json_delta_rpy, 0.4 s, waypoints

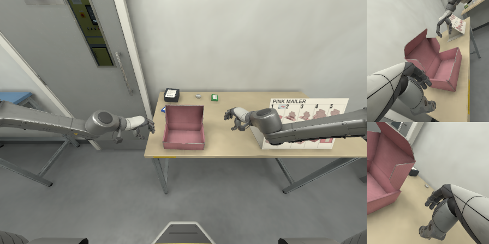R 614 -262 146, 26 7 -96, 93 25 27, 53, tips 13 16 134, 25 85 135, 7 86 135, -11 86 132. L 545 191 134, 14 -15 -98, -67 71 -21, 39, tips 14 -23 134, 25 -78 136, 7 -79 135, -12 -79 132. Base. Head 0 45. Camera 130 0 638, 71 0 -71, 0 -100 0

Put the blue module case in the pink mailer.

{"right": {"position": {"x": 3.7, "y": 0.0, "z": -2.3}, "rotation": {"roll": 0.1, "pitch": 0.2, "yaw": 0.1}, "thumb": {"thumb_x": 0.3, "thumb_y": -0.2, "thumb_z": 0.0}, "index": {"index_x": 0.6, "index_y": 0.5, "index_z": 0.3}, "middle": {"middle_x": 0.0, "middle_y": 0.1, "middle_z": 0.0}, "ring": {"ring_x": 0.0, "ring_y": 0.2, "ring_z": 0.0}}, "left": {"position": {"x": 3.6, "y": -0.1, "z": -2.2}, "rotation": {"roll": 0.0, "pitch": 0.2, "yaw": 0.0}, "thumb": {"thumb_x": 0.3, "thumb_y": 0.3, "thumb_z": 0.0}, "index": {"index_x": 0.1, "index_y": -0.1, "index_z": 0.0}, "middle": {"middle_x": 0.0, "middle_y": -0.2, "middle_z": 0.0}, "ring": {"ring_x": 0.0, "ring_y": -0.1, "ring_z": 0.0}}, "base": {"forward": 72.8, "left": -1.0, "turn_left": 0.1}}
